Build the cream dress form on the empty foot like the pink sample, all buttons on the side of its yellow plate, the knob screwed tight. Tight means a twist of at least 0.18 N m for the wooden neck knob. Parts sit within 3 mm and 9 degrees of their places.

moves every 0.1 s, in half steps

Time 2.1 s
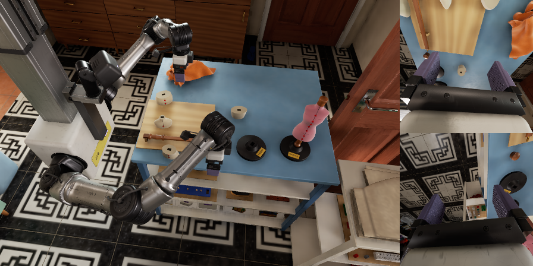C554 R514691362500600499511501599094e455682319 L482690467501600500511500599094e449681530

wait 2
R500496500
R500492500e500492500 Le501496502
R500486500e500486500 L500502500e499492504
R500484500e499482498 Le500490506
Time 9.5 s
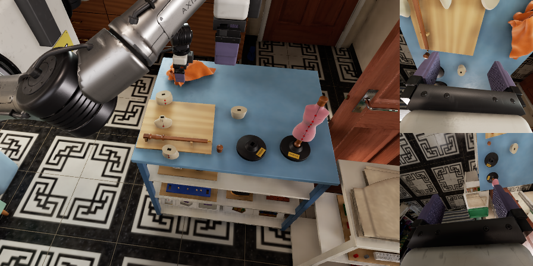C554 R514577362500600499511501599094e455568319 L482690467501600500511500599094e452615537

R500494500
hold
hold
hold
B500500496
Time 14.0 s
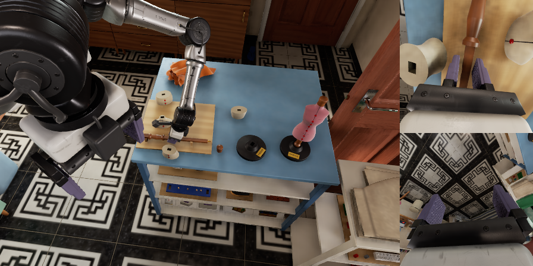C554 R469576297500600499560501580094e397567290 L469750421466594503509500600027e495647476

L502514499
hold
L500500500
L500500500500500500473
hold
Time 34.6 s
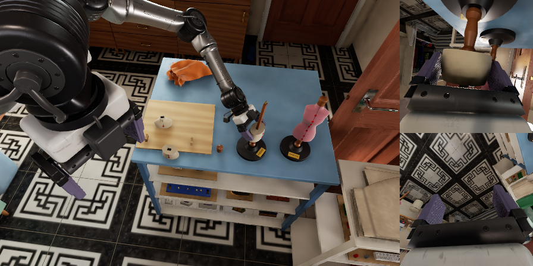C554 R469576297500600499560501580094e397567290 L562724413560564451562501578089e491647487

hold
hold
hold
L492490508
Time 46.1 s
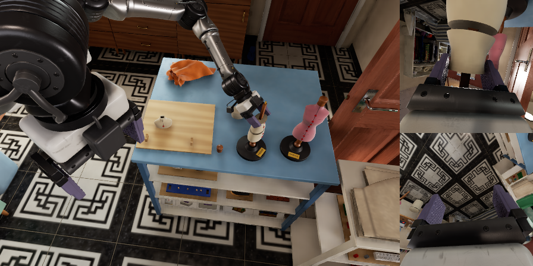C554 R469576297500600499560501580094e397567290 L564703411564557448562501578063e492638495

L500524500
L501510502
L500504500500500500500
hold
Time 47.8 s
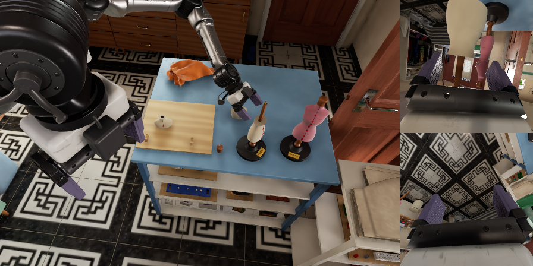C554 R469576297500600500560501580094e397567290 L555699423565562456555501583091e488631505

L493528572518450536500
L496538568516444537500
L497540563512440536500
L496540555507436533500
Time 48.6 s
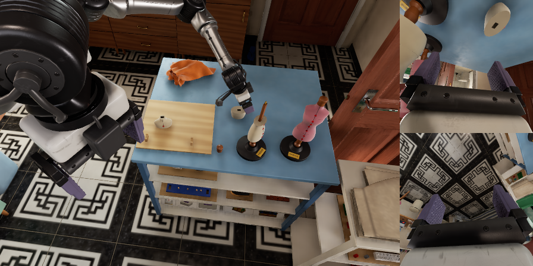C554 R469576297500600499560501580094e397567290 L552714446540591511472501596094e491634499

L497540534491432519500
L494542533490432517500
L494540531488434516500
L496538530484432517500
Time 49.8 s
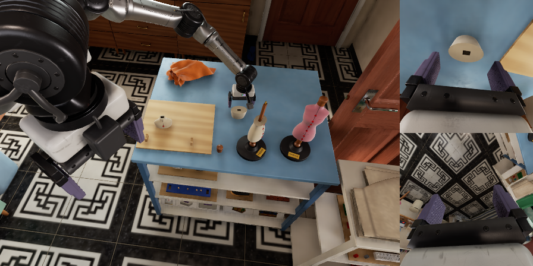C554 R469576297500600499560501580094e396567290 L550736462500600501400500497094e488646494

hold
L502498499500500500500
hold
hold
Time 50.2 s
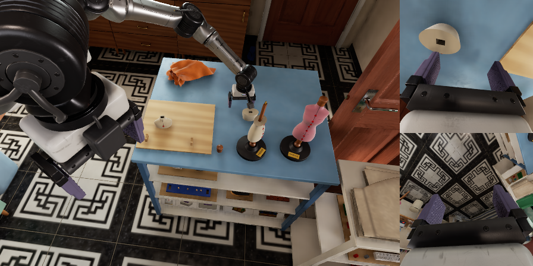C554 R469576297500600499560501580094e396567290 L550736463500600501400500495094e488646494

hold
B496506494
B489518482
L499500504 B481533468
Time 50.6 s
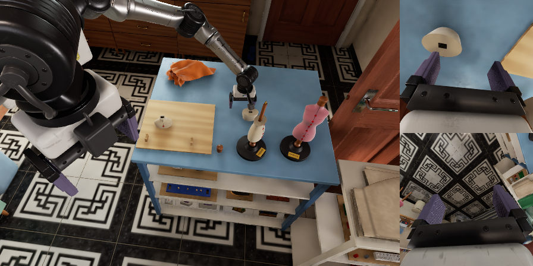C554 R466576299500600499562501578094e394567293 L552736461500600501400500499094e490646495

B475543459
B471545455
B471541458
B477532467
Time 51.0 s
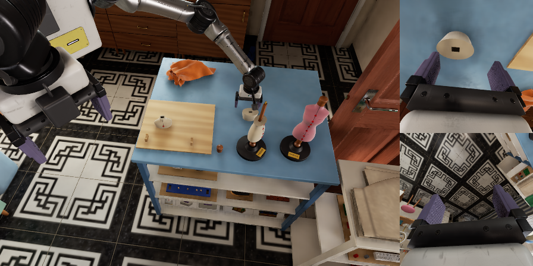C554 R453577310500600500571501570094e382567311 L558736461500600501401500511094e501646501

B486518481
hold
hold
hold
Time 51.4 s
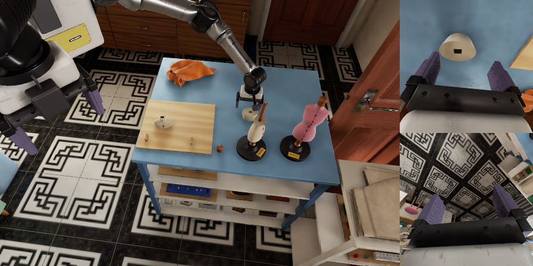C554 R451576311500600499573501569094e378567317 L559736460500600501401500513094e504646502

hold
hold
hold
hold
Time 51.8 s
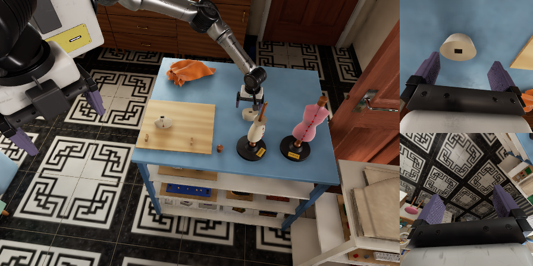C554 R451576311500600500573501569094e378567317 L560736460500600501401500513094e504646502

L510500497500492500500
L520500497500484500500
L523500494500482500500
L520500497500486500500
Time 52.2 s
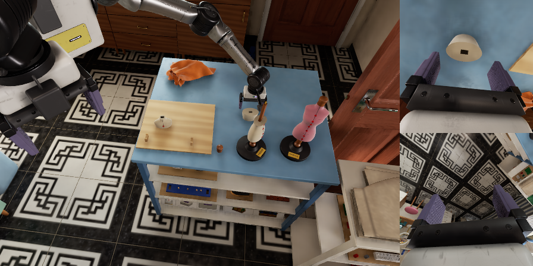C554 R451576312500600500573501569094e378567317 L563736460500600501400500503094e505647499

L510500497500492500500
hold
L500500500
hold
L500504500500500500497
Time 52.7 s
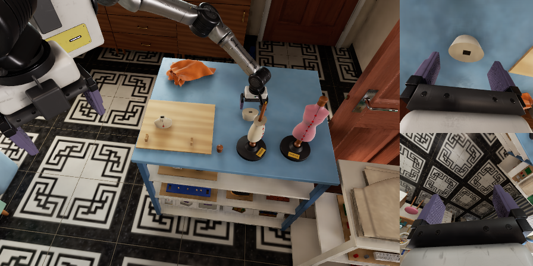C554 R451576312500600500573501569094e378567317 L564736460500600501400500501094e505648497

L500520500
L499538498
L498550499500500500507
L500552500
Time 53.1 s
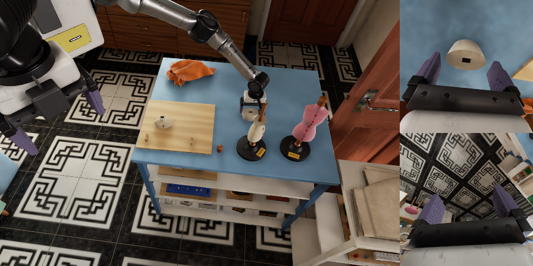C554 R451576312500600500573501569094e378567317 L564744459500600501400500501091e504652492

L499540502
L498526501499500498484
L500512500
hold
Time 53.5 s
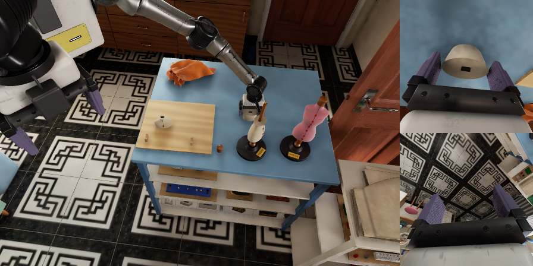C554 R451576312500600500573501569094e378567317 L564749460500600500400500501087e502656487

hold
hold
L501500502
L501496502
L502478499
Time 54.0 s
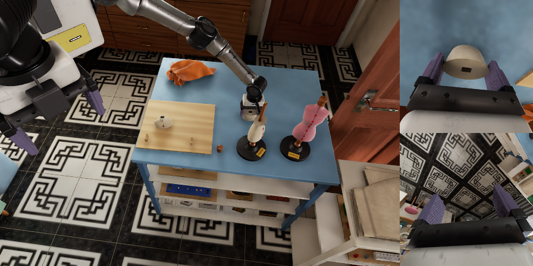C554 R451576312500600500573501569094e378567317 L564749460500600500400500501079e502656487

L502454499500502500500
L502430499500506500500
L501414498500514500500
L499412488501530502500
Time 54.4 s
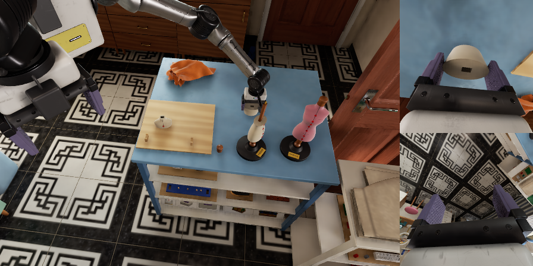C554 R451576312500600500573501569094e378567317 L564736459501600501400501506079e504648498

L500418477501548502500e516450529
L499428473501556502500
L499438475500554500500
L499454482500542500500
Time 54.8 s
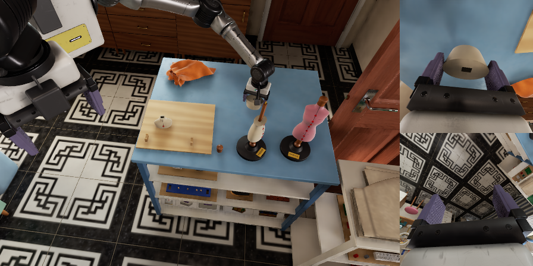C554 R451576312500600500573501569094e378567317 L564721455501600501408501540079e507639503

L498470486500528500500
L500484494501514502500
hold
hold
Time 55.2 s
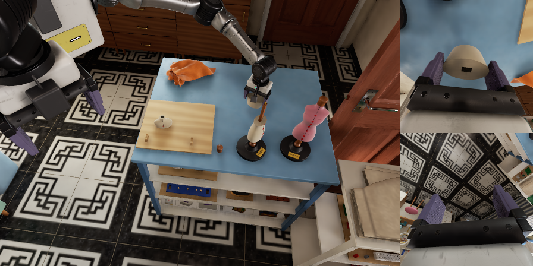C554 R451576312500600500573501569094e378567317 L564717453500600501415500552079e508638503

hold
hold
L500484492499516498500
L498466484499532498500
L500442477500552500500
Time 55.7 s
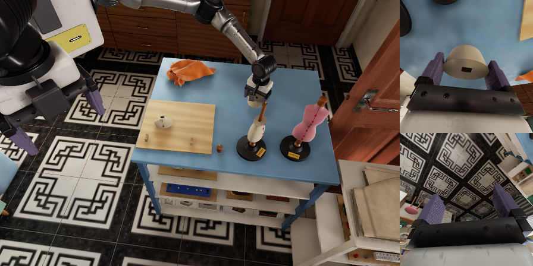C554 R451576312500600500573501569094e378567317 L563713452501600501421501561079e508636504

L498430471501566502500
L499422467500572500500
L497422468500574500500
L498422469501574502500
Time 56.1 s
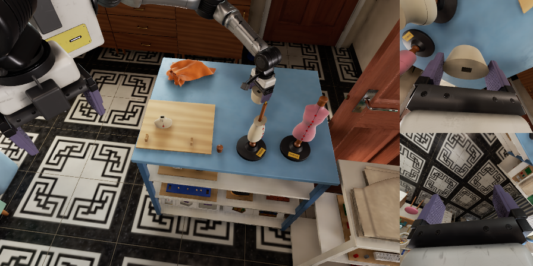C554 R451576312500600500573501569094e378567317 L563698446502600500459501591079e510631504

L500422469501574502500
L500422469500574500500e511470489
L497422468500576500500
L498422469500574500500
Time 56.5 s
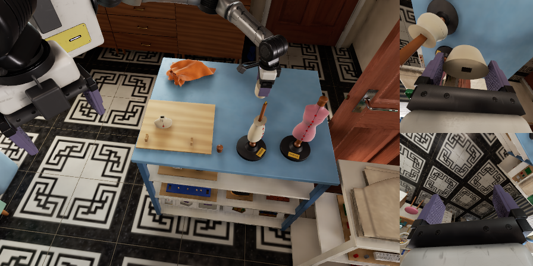C554 R451576312500600499573501569094e378566317 L563682439501600500512500599079e512625502

L497422466501574502500
L497428453501568502500
L496438439500560500500
L494464425500540500500
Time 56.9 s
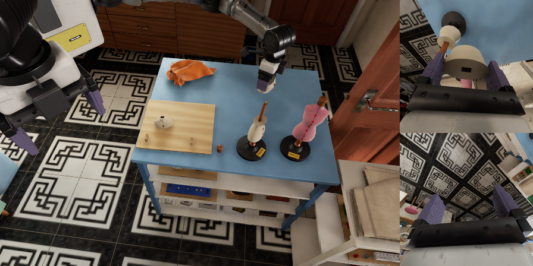C554 R451576312500600499573501569094e378567317 L562667430500600499557500582079e514622496

L494486417500520500500
L495500422
L496504441500502500500
L498504469
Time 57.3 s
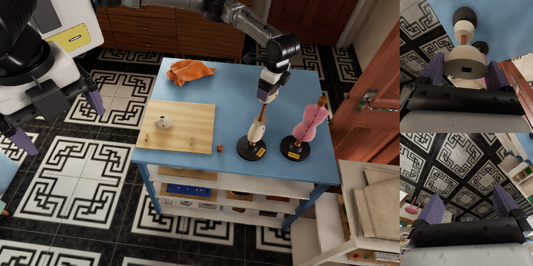C554 R451576311500600499573501569094e378567317 L561666415500600499564501576079e516624482

hold
hold
hold
L500512500500496500500
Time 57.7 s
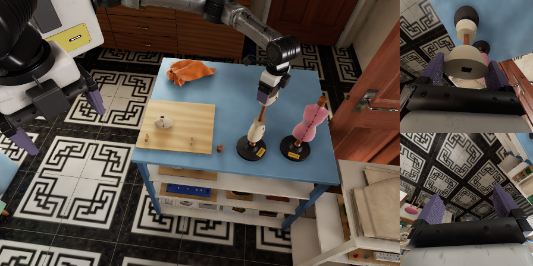C554 R451576312500600500573501569094e378567317 L561666414500600499564501576079e516624481

L502524499500494500500
L502530499500494500500
L502524499
L500518500e501500502
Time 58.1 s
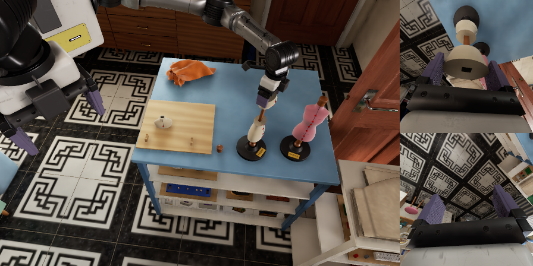C554 R451576312500600500573501569094e378567317 L562671414500600499562501579079e516626481

L500514500
L500508500
hold
L500500500
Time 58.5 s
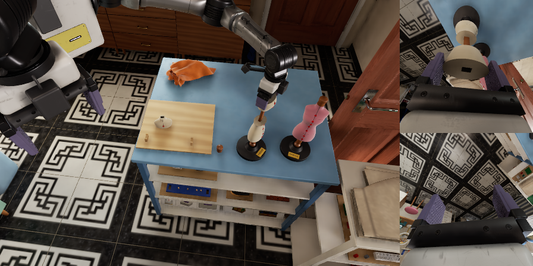C554 R451576312500600500573501569094e378567317 L562673413500600499562501579079e516626481

hold
L500504500
L500522500
L500542500499500498500
L501544498491500490500
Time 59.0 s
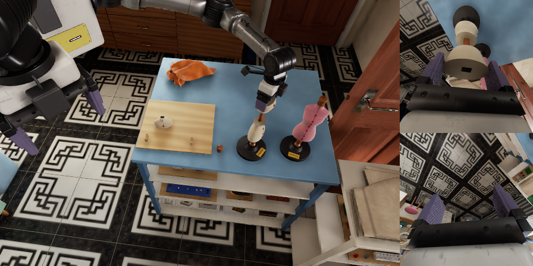C554 R451576312500600500573501569094e378567317 L562677413500600499562500579079e515628481

L503534497484500480500
L504520499478500473500
L503514497476500471500
L503510497476500471500
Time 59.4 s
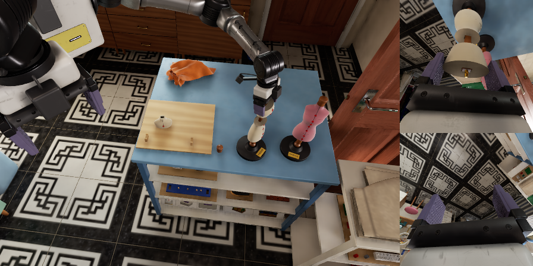C554 R451576312500600500573501569094e378567317 L562683413517597486562500579079e514630489

L503510497475500470500
L503510497477500469500
L503510497478500471500
L503508497476500471500
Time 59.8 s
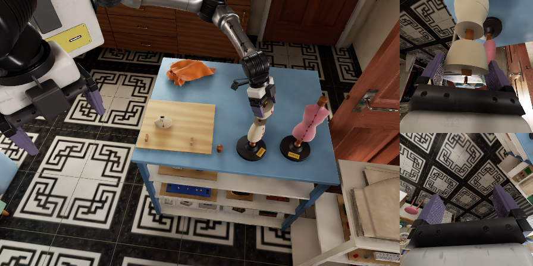C554 R451576312500600500573501569094e378567317 L563685412537588471562500579079e511632498

L503510497476500471500
L504514499478500471500
L503522497479500475500
L500532500487500483500e491514511
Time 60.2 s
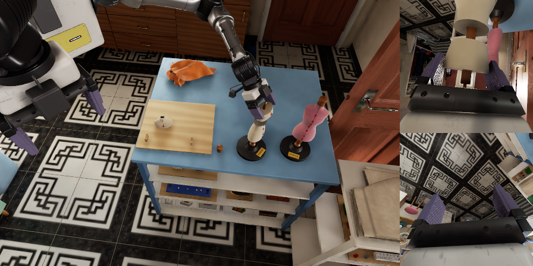C554 R451576312500600500573501569094e378567317 L564688411553573457562501579079e508635504

L500540500494500493500
L500534500
L500524500
hold
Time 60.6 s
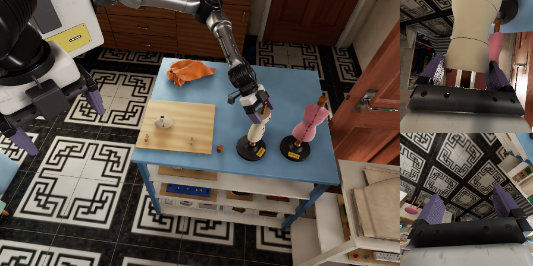C554 R451576312500600500573501569094e378567317 L564694411556570455562501579079e507637504

hold
hold
L498504501502500499514
L498504501502500499512
hold
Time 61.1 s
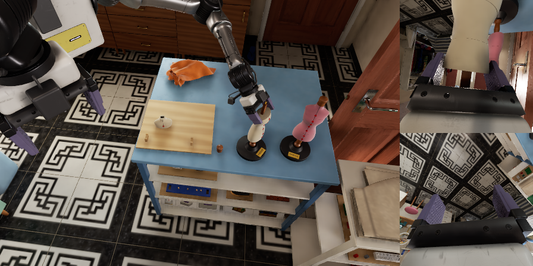C554 R451576312500600500573501569094e378567317 L564694411556570455562501579079e507637504

hold
L500500500
L502498499
L499496502500500500503
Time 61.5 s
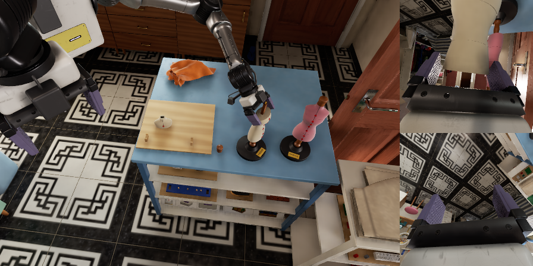C554 R451576312500600500573501569094e378567317 L564695411556570456562500579091e507638504

L485478512
L466462526501500502500
L442458539503504503500
L422472542506510507460
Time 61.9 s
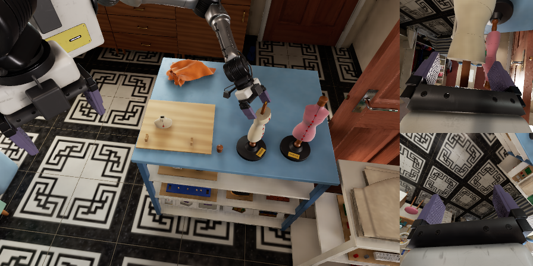C554 R451576312500600500573501569094e378567317 L558689416555571456562500578094e506633511

L404504537509516512460
L395536533515522517460
L391552528517524518500
L392554530519526518461
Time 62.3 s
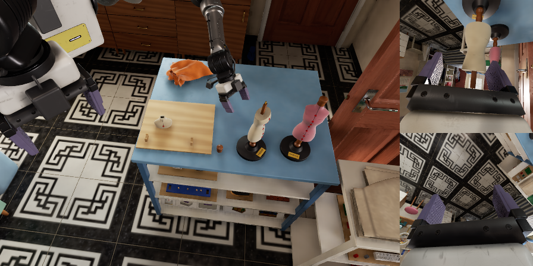C554 R451576312500600500573501569094e378567317 L537693423541580456572500569080e504628519

L392554530519526518500
L390554530519526518500
L390554530521524515500
L392552530522524513500
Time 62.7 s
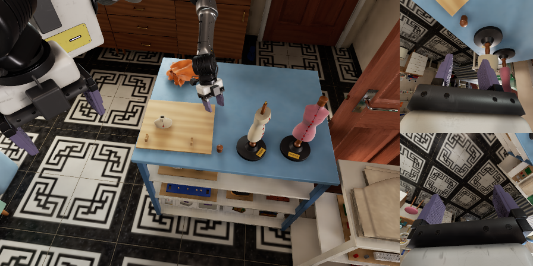C554 R451576312500600500573501569094e378567317 L514704429524589462584501555050e502629521

L392552530522524513500e498518492
L392552530522524513500e499524490
L393554532522526511500e496532486
L393556533524526510500
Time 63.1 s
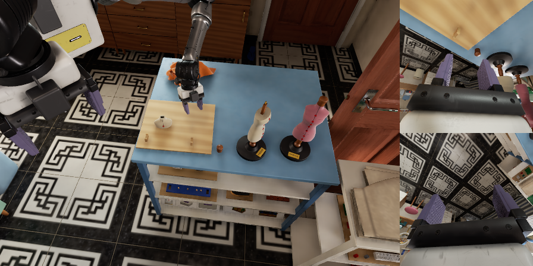C554 R451577311500600500573501569094e378567317 L492715435511596474592500539050e502634519

L395552533523524508500
L394550531523524508500
L394550531524524506500
L400548529524524506500
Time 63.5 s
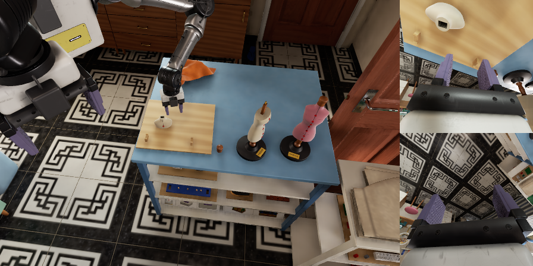C554 R451576312500600500573501569094e378567317 L470726442503599489597500523050e499645515

L419538522520518505500
L443528518513512503500
L472514510506506500500
hold
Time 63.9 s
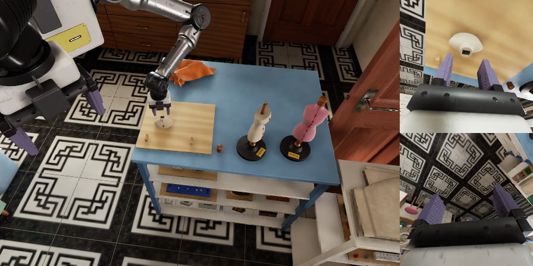C554 R451576312500600500573501569094e378567317 L457732446500600499599500513050e496653511

L500500500
hold
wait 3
L499500498
hold
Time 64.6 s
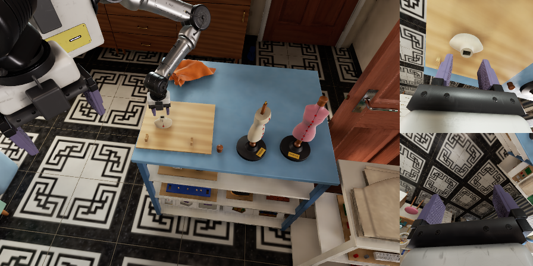C554 R451576312500600500573501569094e378567317 L457732446500600499599500513050e496653511

hold
hold
L501518502500500500492
L501538502
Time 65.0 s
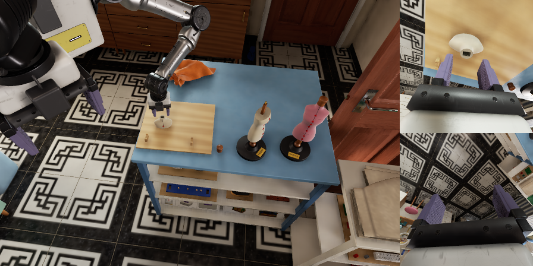C554 R451576312500600500573501569094e378567317 L457734446500600499599500513050e496654510

L499550502
L501548502500502500500
L501538502e497512488
L501526502
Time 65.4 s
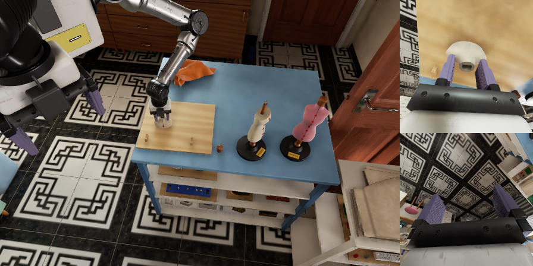C554 R451576312500600500573501569094e378567317 L457743446500600499599500512042e494658509

hold
hold
hold
L502500499500500500481
hold
